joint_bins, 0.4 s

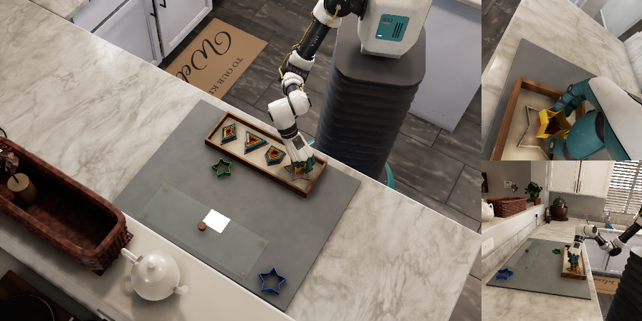R joints 11 20 117 47 -95 -31, 436 -224 73, 0 0 -100, 64 77 0, 36, tips 15 21 124, 24 72 125, 6 72 125, -10 43 56, -22 42 51. Torso joints 454. Base. Camera 1430 -257 1642, -52 -9 -85, -18 98 1

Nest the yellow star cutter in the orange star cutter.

126 127 128 125 131 127 56 128 128 128 128 128 128 128 128 128 128 128 128 128 128 128 128 128 128 128
